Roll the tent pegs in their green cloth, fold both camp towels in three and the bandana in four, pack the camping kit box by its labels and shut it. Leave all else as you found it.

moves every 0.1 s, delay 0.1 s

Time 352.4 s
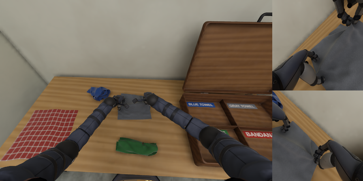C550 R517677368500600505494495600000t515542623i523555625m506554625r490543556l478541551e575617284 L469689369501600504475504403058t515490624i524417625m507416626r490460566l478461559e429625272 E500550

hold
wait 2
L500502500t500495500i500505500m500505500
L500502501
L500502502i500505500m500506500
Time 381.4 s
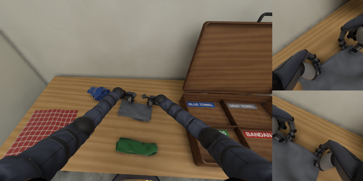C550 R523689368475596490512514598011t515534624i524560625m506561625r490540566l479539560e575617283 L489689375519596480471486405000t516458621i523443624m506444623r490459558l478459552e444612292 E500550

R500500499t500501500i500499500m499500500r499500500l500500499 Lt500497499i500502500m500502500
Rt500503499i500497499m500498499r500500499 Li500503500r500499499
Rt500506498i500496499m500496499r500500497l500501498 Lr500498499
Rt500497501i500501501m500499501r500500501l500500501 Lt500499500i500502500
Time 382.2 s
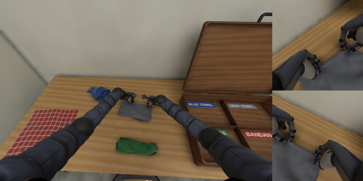C550 R523689367475596490513514598002t515538625i524555626m506556625r490540566l478539559e575618283 L489689375519596480471486405000t516458622i523444624m506446624r490457556l478459551e443613292 E500550

Rt500505500i500494499m500495500 Lt500494498i500505499
Rt500505500i500494498m500495500 Lm500503499
Rt500507499m500494499
R500498499t500505498i499498499m500497498 L500498500t500493498m500504499
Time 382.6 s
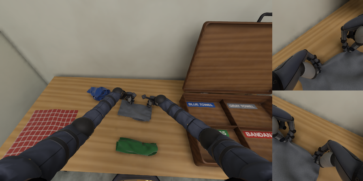C550 R523689367475596490512514598000t515540626i525550625m506553627r490540566l478539559e575618283 L489689375519596480471486405000t516458622i524445625m506446624r490457556l478459551e443613292 E500550

R500492498t501510496i498496499m499495497r500500498l501500499 L500492499
R500487498t501515495i498494499m499493496r500500497l501500497e508496501 L500487498i499505498
R500484498t501515495m499492496r500500497e509495502 L500485497t500492497m500504498
R500484498i498495498r500500497l501500497e507497501 L499485498m500505498
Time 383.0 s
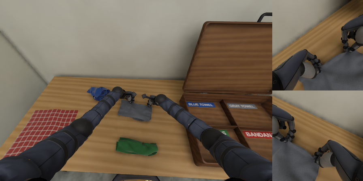C550 R523685367475596490513513598000t515542625i523547625m506553626r490540564l479539557e578617283 L489685374518596480471486405000t516458623i524445625m506446624r490457556l478459551e440614290 E500550

R500485498t501514495r500500497 L499485498
R499488498r500500497l500500498 L500487499
R499493499r500500497l500500498 L500493499
Rl500500498
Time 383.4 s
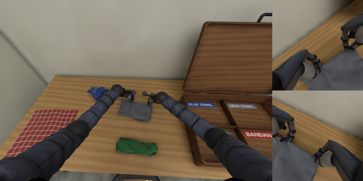C550 R522679366475596490513513598000t514542625i523547625m506552626r490540561l479539555e580616282 L489679374518596480471486405000t516458623i524445625m507446625r490457556l478459551e438615290 E500550

Rt502515495r500501497l500501498
Rl500501498
hold
Rr500501499l500501499
R500494498501500500500m500491496 L500494498501500500500
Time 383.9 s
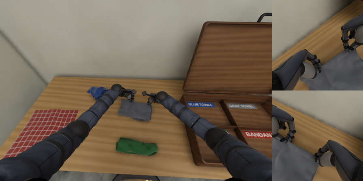C550 R522679366475596490513514598000t514542625i523547625m506553626r490540557l478540552e580616282 L489679373518596480471486405000t516458623i524445625m507446625r490457556l478459551e438615290 E500550

R499482495504499499500r500501499l500501499 L499482494504499499500
R499473492507498499500r499501499 L497473490507498498500
R498469491507498499500i498495498r499501499 L496469489507498498500
R498470491507499499500r500502499 L497469489507499498500
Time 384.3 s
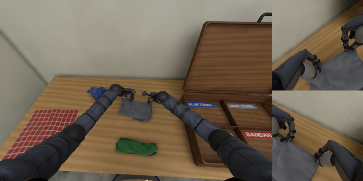C550 R522670364476597496511506599000t515542625i523547625m507552627r490542556l478541551e585616279 L488671371520597488473494404000t516458623i524445625m507446625r490457556l478459551e431619283 E500550

R498470492507499499500 L498471491507499498500
R498471492507498499500r500501500 L498472491506498498500
R498471492507498499500e513496496 L498471490506498498500
R498471492507498500500 L498470490507499498500
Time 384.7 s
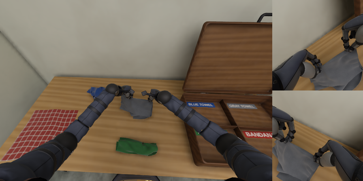C550 R521657361477597507509495600000t515542625i523548625m507552626r490543556l478542551e590615276 L487657367523597498475504403000t516458623i524445625m507446625r490457556l478459551e425622277 E500550

R499470493507498499500 L498471492507499499500
R498471494506498499500 L499471493506499499500
R499471496506499499500 L499471494506499499500
R499471496506499499500 L499471494506499499500
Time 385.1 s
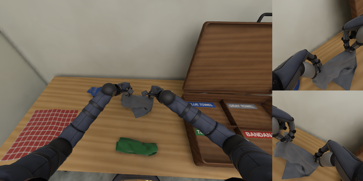C550 R521644358478596516506485599000t515542625i523548625m507552626r490543556l478542551e593614276 L487644364525596509477515404000t516458623i524445625m507446625r490457556l478459551e422623274 E500550

R499471496506498499500 L499471493506498499500
R499471495506498499500e507494503 L499471493506498499500
R499471495506499500500e507493503 L499471493506499499500
R499471496506499500500 L499471494506499499500
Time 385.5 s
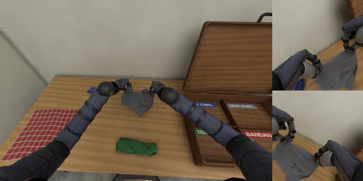C550 R521631357479595525504475597000t515542625i523547625m507552626r490543556l478542551e596611277 L486631361526595519480524405000t516458623i524445625m507446625r490457556l478459551e420623272 E500550

R499471496507498499500 L499472494506499499500
R500472495507498499500 L499472493507498499500
R500471495506498499500 L499471493507498500500e497498503
R499477496505499499500 L500476495505499500500
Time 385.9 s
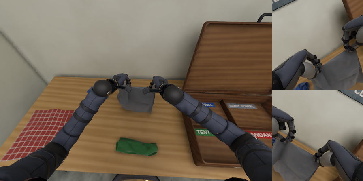C550 R520618355479592534501466594000t515542625i523547625m507552626r490543556l478542551e598609278 L486619359527592529482534408000t516458623i524445625m507446625r490457556l478459551e419623272 E500550

R499489498 L500488498
hold
R500500501
hold
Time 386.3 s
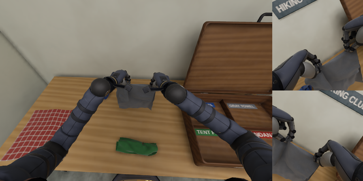C550 R520614354479591537500463593000t515541625i523547625m507552626r490543556l478542551e598609278 L486614358527591532483537409000t516458623i524445625m507446625r490457556l478459551e419622273 E500550

hold
hold
L501500499
hold
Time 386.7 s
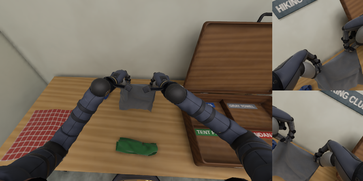C550 R520614354479591537500463593000t515541625i523547625m507552626r490543556l478542551e598609279 L486614358527591532483537409000t516458623i524445625m507446625r490457556l478459551e419622273 E500550

hold
hold
hold
hold
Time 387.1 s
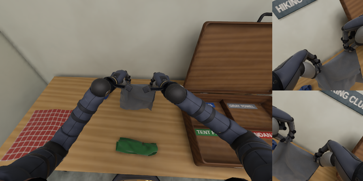C550 R520614354479591537500463593000t515541625i523547625m507552626r490543556l478542551e598609278 L486614358527591532483537409000t516458623i524445625m507446625r490457556l478459551e419622273 E500550

hold
hold
hold
hold
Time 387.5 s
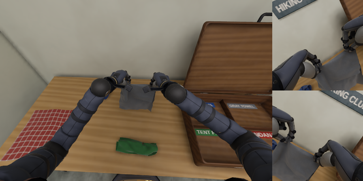C550 R520614354479591537500463593000t515541625i523547625m507552626r490543556l478542551e598609278 L486614358527591532483537409000t516458623i524445625m507446625r490457556l478459551e419622273 E500550

hold
hold
hold
hold
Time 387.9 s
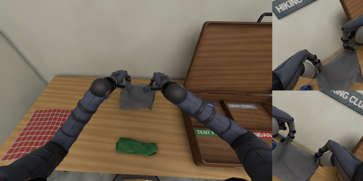C550 R520614354479591537500463593000t515541625i523547625m507552626r490543556l478542551e598609278 L486614358527591532483537409000t516458623i524445625m507446625r490457556l478459551e419622273 E500550

hold
hold
hold
hold
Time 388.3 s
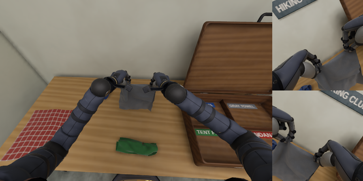C550 R520614354479591537500463593000t515541625i523547625m507552626r490543556l478542551e598609278 L486614358527591532483537409000t516458623i524445625m507446625r490457556l478459551e419622273 E500550

hold
hold
hold
hold
hold
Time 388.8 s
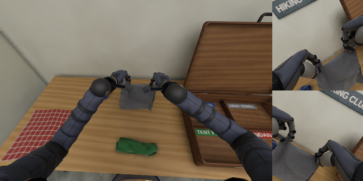C550 R520614354479591537500463593000t515541625i523547625m507552626r490543556l478542551e598609278 L486614358527591532483537409000t516458623i524445625m507446625r490457556l478459551e419622273 E500550

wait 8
R500509497 L500509497
R500519495 L500519494
R500523493 L499523493
R500523495 L500522495
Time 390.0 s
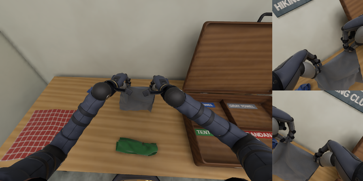C550 R520620353479591537500463593000t515541625i523547625m507552626r490543556l478542551e598611275 L486620356527591532483537409000t516458623i524445625m507446625r490457556l478459551e418624268 E500550

R500522505e501503494 L500522505
R501521515 L501521515
R502521519 L501521520
R501521519 L502521520
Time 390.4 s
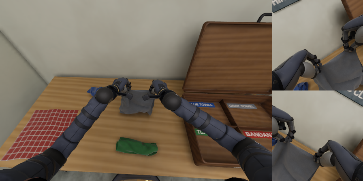C550 R521630357479591537500463593000t515541625i523547625m507552626r490543556l478542551e597613273 L486630361527591532483537409000t516458623i524445625m507446625r490457556l478459551e419625267 E500550

R501520518 L502520518
R502519518 L502519518
R502518520 L501518519501500500500
R502516522501500500500 L501517521
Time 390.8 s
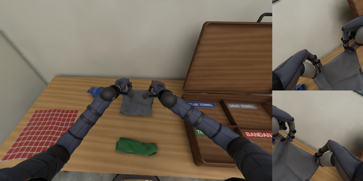C550 R521639366479591536500463593000t515541625i523547625m507552626r490543556l478542551e594614275 L487639369527591532483537409000t516458623i524445625m507446625r490457556l478459551e422625270 E500550

R502515523502500500500 L502515523502500499500
R502515522e493499509 L502515523
R502515522501500500500 L502515522
R502515522502500500500 L502514522501500500500
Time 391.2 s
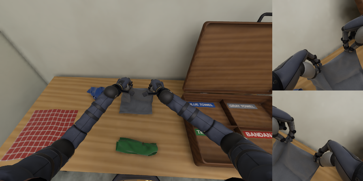C550 R522645376479590538500461592000t515541625i523547625m507552626r490543556l478542551e591613279 L488646379528590533483539409000t516458623i524445625m507446625r490457556l478459551e426623275 E500550

R502516521 L501515522502499500500
R503514522 L501515522
R502509523501500500500 L502510522502500500500
R502505523502500499500 L503505523
